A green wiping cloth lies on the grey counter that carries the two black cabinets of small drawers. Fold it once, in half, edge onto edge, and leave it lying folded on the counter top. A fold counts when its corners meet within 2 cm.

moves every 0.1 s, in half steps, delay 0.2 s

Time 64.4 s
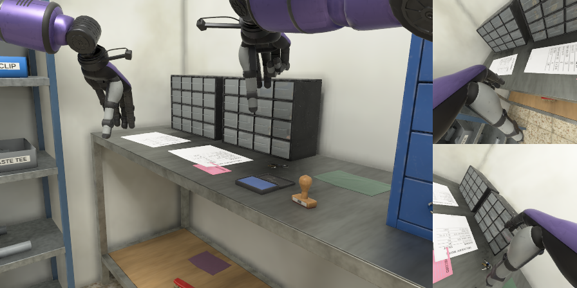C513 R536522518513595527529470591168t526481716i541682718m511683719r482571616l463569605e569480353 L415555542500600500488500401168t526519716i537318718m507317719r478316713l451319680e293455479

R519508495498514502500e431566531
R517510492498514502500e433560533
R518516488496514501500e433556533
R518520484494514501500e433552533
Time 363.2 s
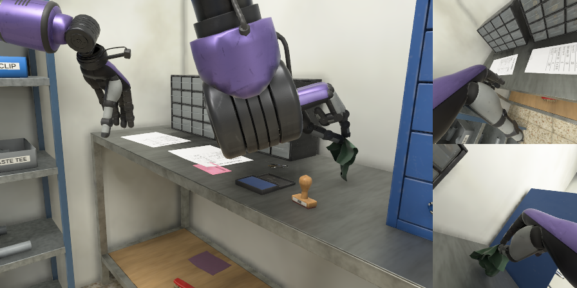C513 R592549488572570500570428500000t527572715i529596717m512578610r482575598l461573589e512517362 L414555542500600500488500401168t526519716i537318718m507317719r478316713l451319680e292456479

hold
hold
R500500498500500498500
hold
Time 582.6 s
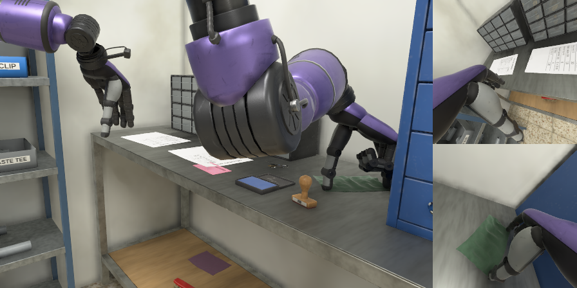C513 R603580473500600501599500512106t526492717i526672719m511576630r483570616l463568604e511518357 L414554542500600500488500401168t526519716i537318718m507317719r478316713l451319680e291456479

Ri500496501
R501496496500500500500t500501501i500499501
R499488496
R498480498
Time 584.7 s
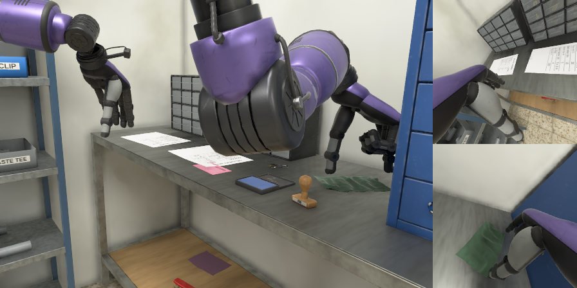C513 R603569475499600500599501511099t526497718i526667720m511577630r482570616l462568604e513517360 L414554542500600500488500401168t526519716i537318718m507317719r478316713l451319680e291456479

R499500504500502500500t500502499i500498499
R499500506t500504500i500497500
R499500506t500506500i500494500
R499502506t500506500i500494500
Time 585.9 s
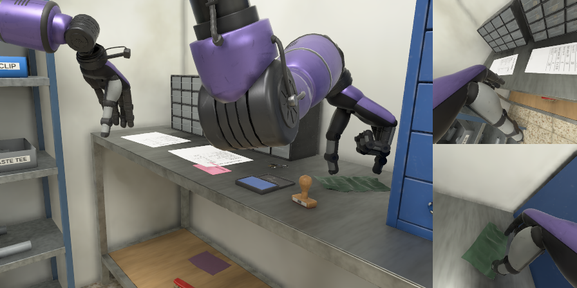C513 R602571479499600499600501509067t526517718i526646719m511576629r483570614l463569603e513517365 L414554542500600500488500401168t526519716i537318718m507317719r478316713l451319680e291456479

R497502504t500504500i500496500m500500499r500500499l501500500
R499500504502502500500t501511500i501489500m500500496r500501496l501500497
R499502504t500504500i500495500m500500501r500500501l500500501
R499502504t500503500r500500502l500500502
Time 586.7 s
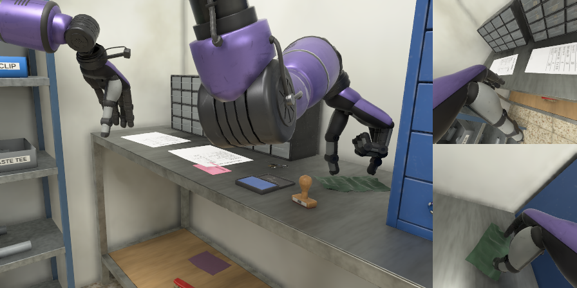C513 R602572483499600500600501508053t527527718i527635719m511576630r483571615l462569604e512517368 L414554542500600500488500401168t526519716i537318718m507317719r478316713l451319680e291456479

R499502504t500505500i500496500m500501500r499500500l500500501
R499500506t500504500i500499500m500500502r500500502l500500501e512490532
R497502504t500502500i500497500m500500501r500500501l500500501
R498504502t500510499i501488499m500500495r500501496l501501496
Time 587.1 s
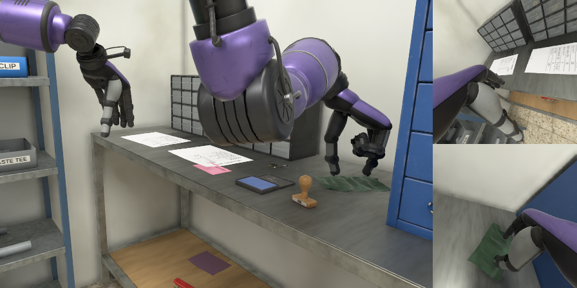C513 R602573484498600500600502507043t527533717i527629719m511576628r482570614l463568603e513516370 L414554542500600500488500401168t526519716i537318718m507317719r478316713l451319680e291456479

R499504504t500506500i500496500m500500501r500500501l501500500
R499504504500502500500t500505500i499500500m500500502r500500501
R499504504t500507500i500497500m500500499r500500499l500500499
R497504504t499502500i499500500m500500501r500500501l500500501
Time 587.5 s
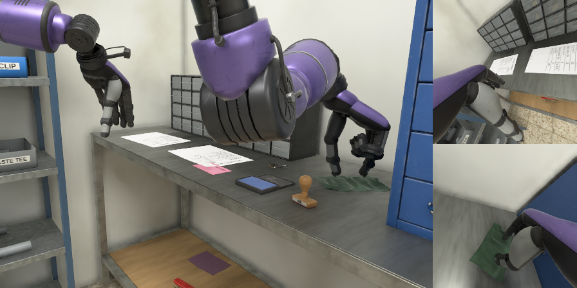C513 R601574485498600500600502507032t527540717i527622719m511576626r483571613l463569602e513516371 L414554542500600500488500401168t526519716i537318718m507317719r478316713l451319680e291456479

R498504502t500506499i500495499m500500499r500500499l500500499
R498506502t500500501i499499501m500501503r500500502l500500502
R500506502t500502501i500497501
R500504500t500502501i500497501l501500501
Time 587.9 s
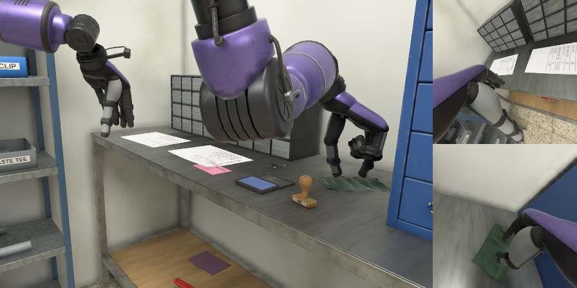C513 R601575486498600499600502506026t526546717i527621719m511576628r483570614l462569603e513516372 L414554542500600500488500401168t526519716i537318718m507317719r478316713l451319680e291456479

R500502500t500501500i500498500
R498502498t500506499i500492499m500500498r500500498l501500498
Rt500501500i499496500m500500501r499500500l500499500
R498500498t500504499i500495499m500500499r500500499l500500499
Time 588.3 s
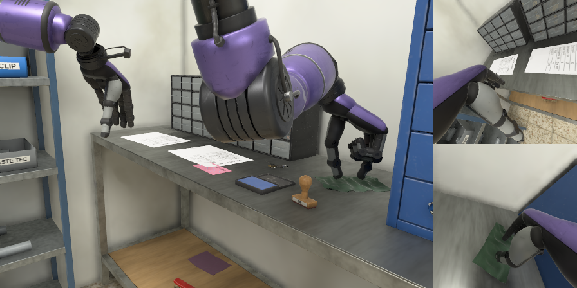C513 R601577487498600499600502506024t526548718i527619720m511576630r483570616l463569604e512516373 L414554542500600500488500401168t526519716i537318718m507317719r478316713l451319680e291456479

Rt500498500i499500500m499500501r500500501l500500501
hold
Rm500500501
Ri501500500m500500501
R500504498m499500501
R500508498
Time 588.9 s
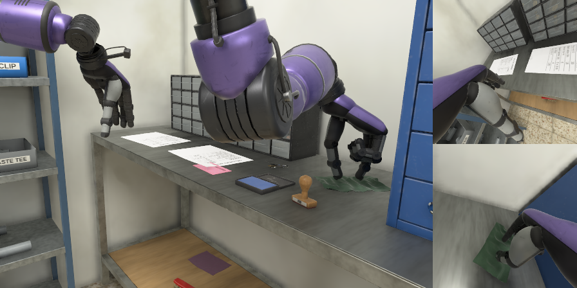C513 R601577487498600499600502506021t526549717i526615720m511576629r483570615l462568604e512516373 L414554542500600500488500401168t526519716i537318718m507317719r478316713l451319680e291456479

R498510498m499500500
R498508498
Rm499500500
hold
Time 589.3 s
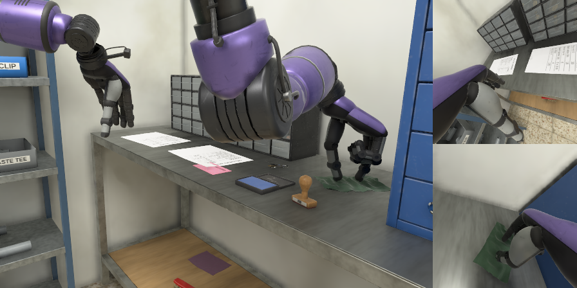C513 R601579487498600499600502506021t526549717i528615720m510576630r483570615l462568604e512516373 L414554542500600500488500401168t526519716i537318718m507317719r478316713l451319680e291456479

Ri501500500m499500500
Rm499500500
Rm498500500
R501504496i501500500
R501508496m498500500
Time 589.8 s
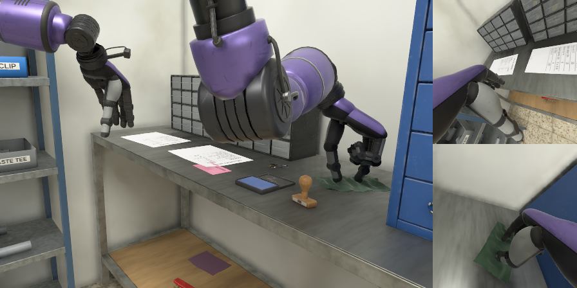C513 R601579487498600499600502506020t526549717i529615720m509576630r483570615l462568604e512516373 L414554542500600500488500401168t526519716i537318718m507317719r478316713l451319680e291456479

R498510498i499501500m499500500
R496512497i497502500m500500499
Rm502500500
R498510498t500503499i498499499m502500498r500500498l501500499
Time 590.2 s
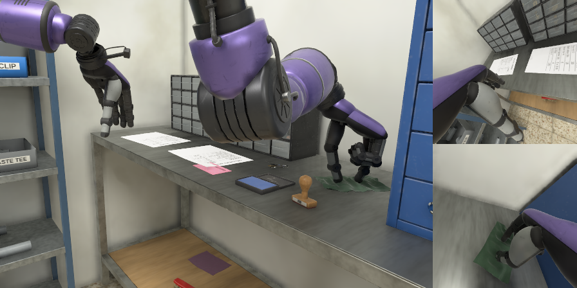C513 R601580487499600500600501506020t526549717i530613719m507576630r483570615l462568604e512516372 L414554542500600500488500401168t526519716i537318718m507317719r478316713l451319680e291456479

R499510496t500507499i499496499m501499494r500500495l501501495
Ri500495499r500500495l502501495
Rt501506499i500494499m501500494r500500495l501501496
Rt501505499i500495499m501500494r500501495l501501496
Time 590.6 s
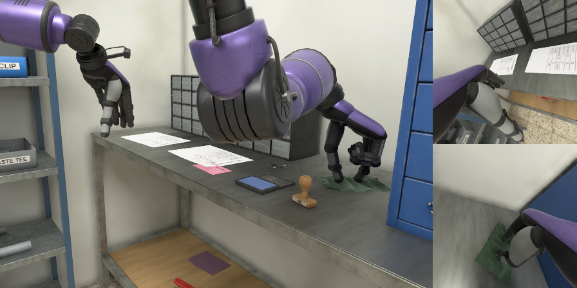C513 R602580487499600500600501506014t526553716i529611718m510576626r483570612l463569601e512516372 L414554542500600500488500401168t526519716i537318718m507317719r478316713l451319680e291456479

R497510495i499496499m501500495r500501495l501501496
Rt500504499i499496499m500500495r500501495l500501496
Rm500500495r499501495l500501496
R497510495t500504499i500496499m500500495r499501495l500501496
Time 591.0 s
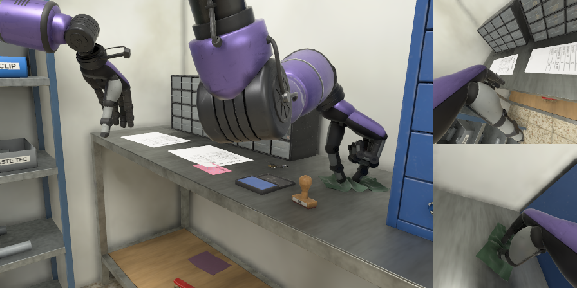C513 R602581487499600500600501506005t527559715i528605717m511576618r483571605l463571595e512516372 L414554542500600500488500401168t526519716i537318718m507317719r478316713l451319680e291456479

Rt500505499i500495499m500501495r499501496l500501496
Rt501507499i501493499m500501496r500502497l500501497
Rt501507499i501493499m500502497r500502498l500501498
R496508497t500507499i501493499m500502498r499503499
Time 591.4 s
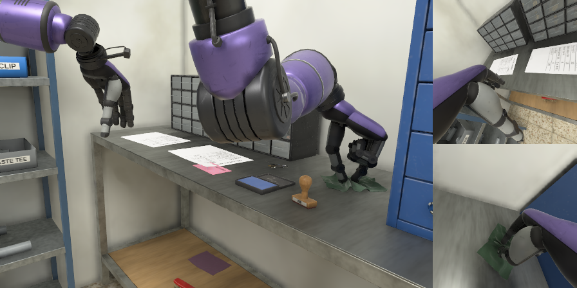C513 R602581487499600500600501506000t528565714i529599716m511577612r483572599l462572590e512516372 L414554542500600500488500401168t526519716i537318718m507317719r478316713l451319680e291456479

Rt500504499r499503499
R496508497t500500501i500499501
R496510497t499497501i499502501r500501499
Rt499496502i499504502
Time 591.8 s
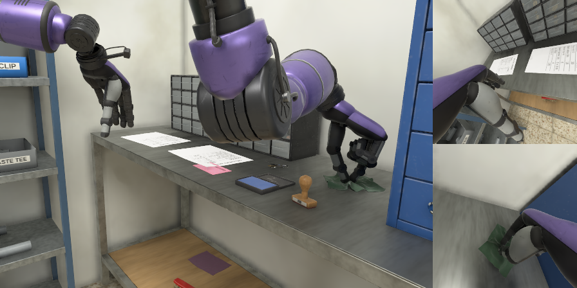C513 R602581487499600500600501506000t528570714i529595716m511579609r482575598l461573589e512516372 L414554542500600500488500401168t526519716i537318718m507317719r478316713l451319680e291456479

Rt499495502i499505502
Rt499494503i499507503m500499503r500499501l501499502
Rt499493502m500499505r500498504l501499504
Rt499494502m500499507r500498506l502498505
Rm500499507r500499505l501498505
Rm500500504r500499503l501499503
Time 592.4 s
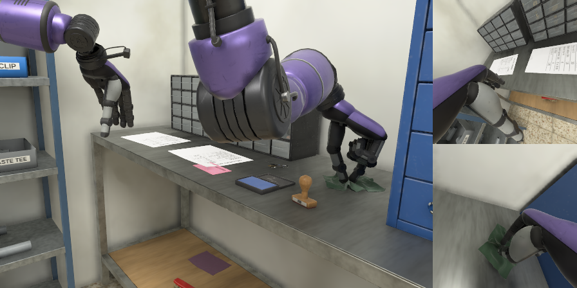C513 R601581487498600500600502506000t527566716i529597717m512578613r483573601l462572592e512516373 L414554542500600500488500401168t526519716i537318718m507317719r478316713l451319680e291456479

R499512496m499500504r500499503l501499503
R497510495t500495501i499506502m499500504r500498505l501498504
Rt499494501i498507502r500498509l501499507
R499508496t499496501m500499509r500499508l500499507
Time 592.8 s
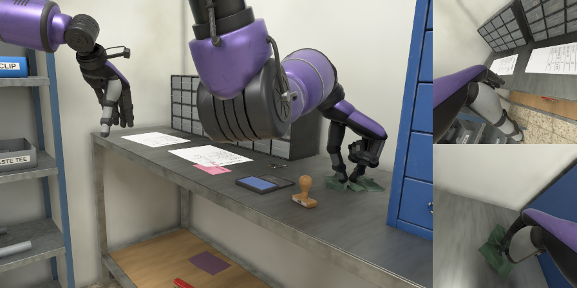C513 R601580487498600500600502506000t527565716i529597717m511577620r483572607l463569597e512516373 L414554542500600500488500401168t526519716i537318718m507317719r478316713l451319680e291456479

Rt500500501i499505502
Rt501504500i500501501m500500502r500501498l501501499
Rt501507498i501498499m500499494r500500495l501501495
Rt500506499i500498500m500499494r500500495l502501495
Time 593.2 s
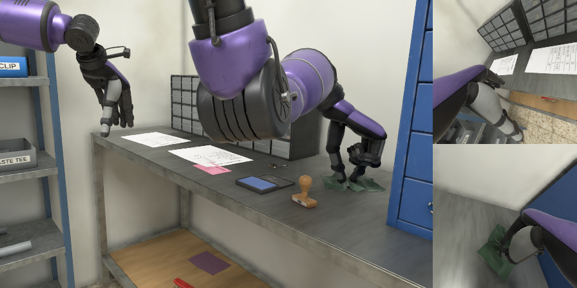C513 R601580487498600500600502506000t526562717i528599718m511576629r483570615l462568604e512516373 L414554542500600500488500401168t526519716i537318718m507317719r478316713l451319680e291456479

Rt500506498i500497499m500500494r500500495l501501496
Rt500507498i500494498m500500494r500501495l501501496
Rt501511496i502489496m500500495r499501495l500501496
R497508495t501511497m500500495r499501495l500501496
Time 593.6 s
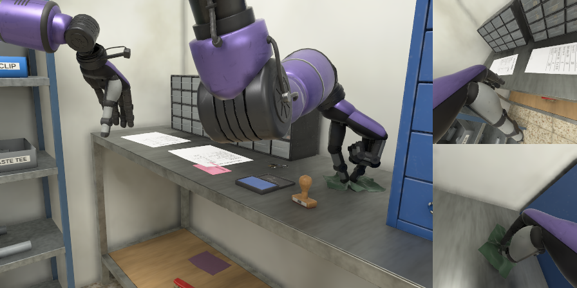C513 R602580487499600500600502506000t527570715i529596717m511576621r483571609l463570598e512516372 L414554542500600500488500401168t526519716i537318718m507317719r478316713l451319680e291456479

R496510497t501513496i502487496m500500495r499501495l500501496
Rt501514495i502487495m500500495r500501495l500501496
Rt501515495i502486495m500501496r500501496l500501497
R496508497m500502497r500502497l500502498
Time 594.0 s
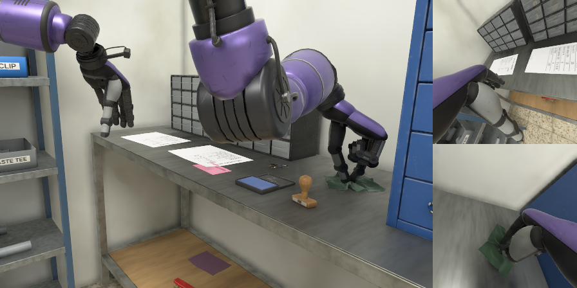C513 R602580487499600500600501506000t527571715i529595717m511576615r483572602l462571592e512516373 L414554542500600500488500401168t526519716i537318718m507317719r478316713l451319680e291456479

Rm500502497r499502498
Rr499503498
R497510495
hold
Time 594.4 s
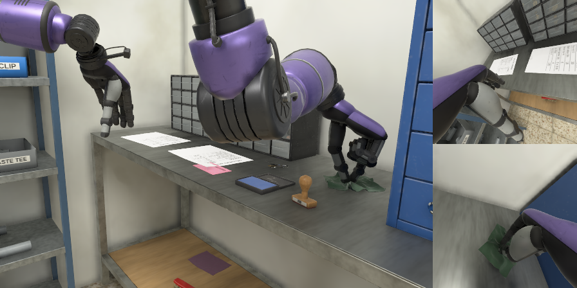C513 R602580487499600500600501506000t527571715i529595717m512578611r483573599l462573590e512516373 L414554542500600500488500401168t526519716i537318718m507317719r478316713l451319680e291456479

hold
R498502498500500500500
R496504497500500502500
Ri503485495
R497502495t502515495
R496500497
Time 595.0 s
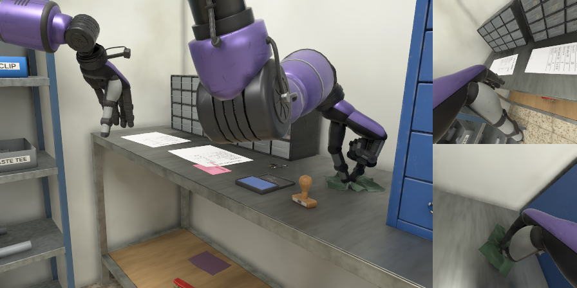C513 R601580487499600500600501506000t527572715i529595717m512579610r482575598l461574589e512516372 L414554542500600500488500401168t526519716i537318718m507317719r478316713l451319680e291456479

R498498498i502485494
R498496498t502515495i502484494
R500494498
R500490498
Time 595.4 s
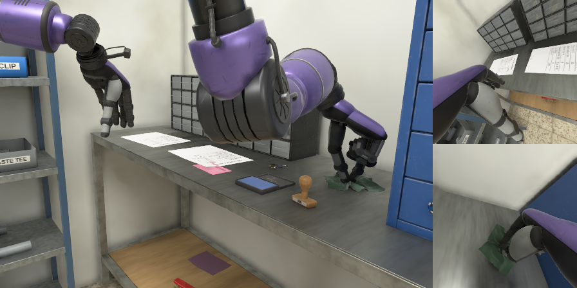C513 R601580487498600500600502506000t527572715i529595718m512579610r482575598l461574589e511516372 L414554542500600500488500401168t526519716i537318718m507317719r478316713l451319680e291456479

R500488498t502516495
R498488498
R498488498
R498486498i503483494
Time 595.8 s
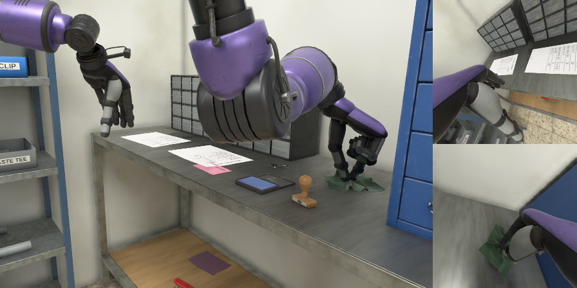C513 R601579487498600500600502506000t527572716i529595718m512579610r482575598l461574589e512516373 L414554542500600500488500401168t526519716i537318718m507317719r478316713l451319680e291456479

R500484498
R500484498t502516494
R500484498
hold
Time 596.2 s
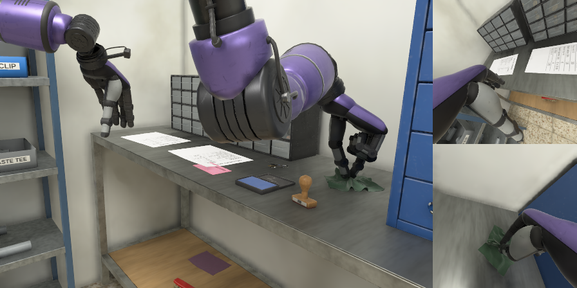C513 R601576487498600500600502506000t527573716i530595718m512579610r482575598l461574589e512516373 L414554542500600500488500401168t526519716i537318718m507317719r478316713l451319680e291456479

hold
R499498496t502516494
hold
hold
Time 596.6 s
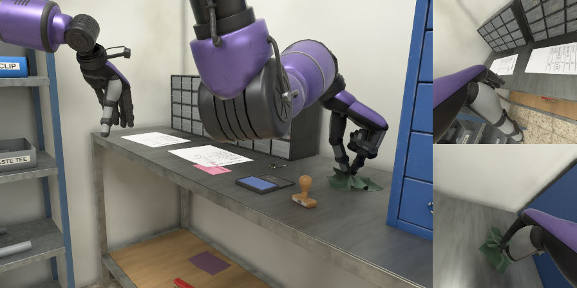C513 R601574487498600500600502506000t527573716i530594718m512579610r482575598l461574589e512516373 L414554542500600500488500401168t526519716i537318718m507317719r478316713l451319680e291456479

hold
hold
hold
hold
R500494498
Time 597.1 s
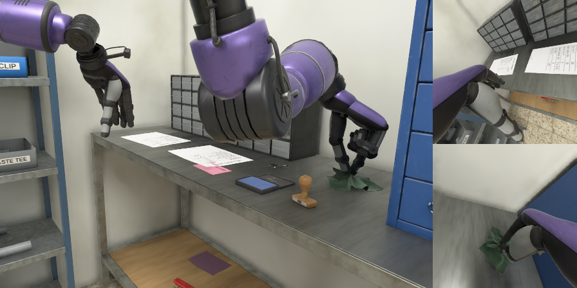C513 R601574487498600500600502506000t527573716i530595718m512579610r482575598l461574589e512516373 L414554542500600500488500401168t526519716i537318718m507317719r478316713l451319680e291456479

R500488498500500502500
R500482498499500504500
R500478498499500506500
R500476498499500506500
R500476498499500506500
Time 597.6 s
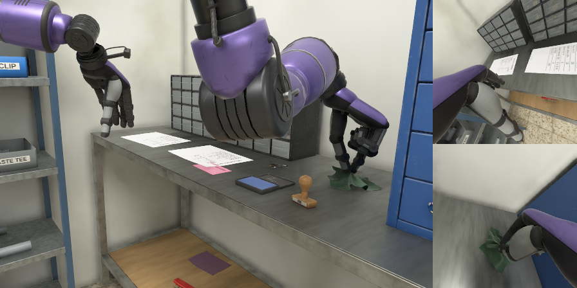C513 R601572487497600499600503506000t527573716i530595718m512579610r482575598l461574589e512515374 L414554542500600500488500401168t526519716i537318718m507317719r478316713l451319680e291456479

R500476498501500506500
R498476498499500506500
R501476496499500506500
R500476498499500506500
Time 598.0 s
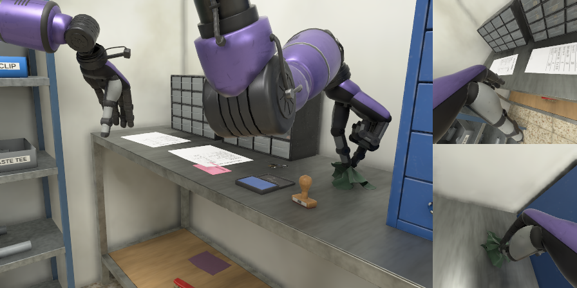C513 R601567487493600500600507506000t527573716i530594718m512579610r482575598l461574589e514515376 L414554542500600500488500401168t526519716i537318718m507317719r478316713l451319680e291456479

R500476498499500506500
R498476498499498506500
R498476498499500506500
R498476498499500506500
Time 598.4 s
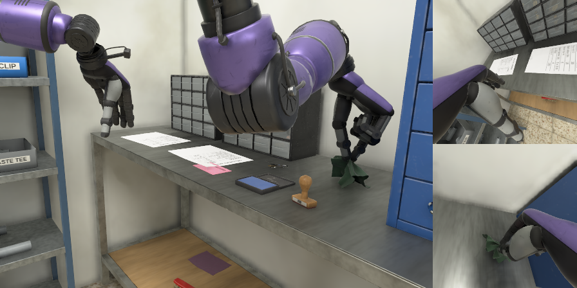C513 R600562487488599499599512506000t527573716i530594718m512579610r482575598l461574589e516513378 L414554542500600500488500401168t526519716i537318718m507317719r478316713l451319680e291456479

R498480498499500506500
R498484498
R498488498499500504500
R498490498
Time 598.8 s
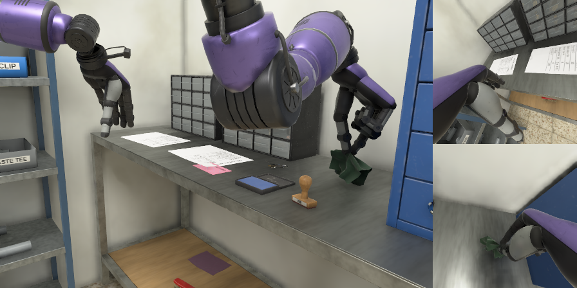C513 R600558487485599499599515507000t527573716i530594718m512579610r482575598l461574589e517512380 L414554542500600500488500401168t526519716i537318718m507317719r478316713l451319680e291456479

hold
hold
hold
hold
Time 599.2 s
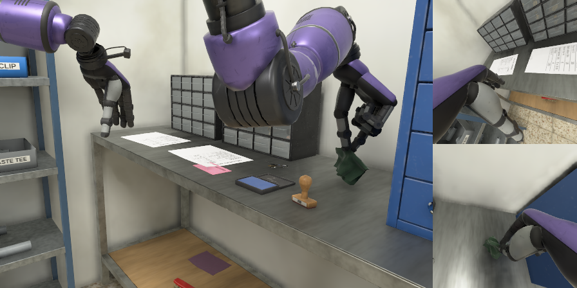C513 R600556487483599499598517507000t527573716i530594718m512579610r482575598l461574589e517512381 L414554542500600500488500401168t526519716i537318718m507317719r478316713l451319680e291456479

hold
hold
hold
hold
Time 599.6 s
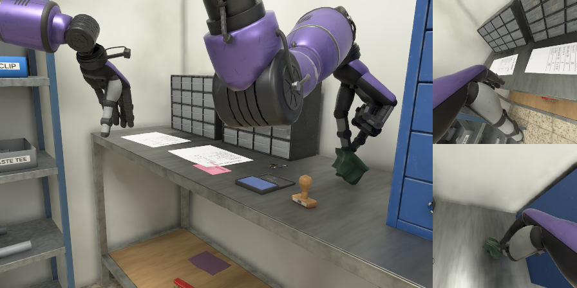C513 R600556487483599499598517507000t527573716i530594718m512579610r482575598l461574589e517512381 L414554542500600500488500401168t526519716i537318718m507317719r478316713l451319680e291456479

hold
hold
hold
hold
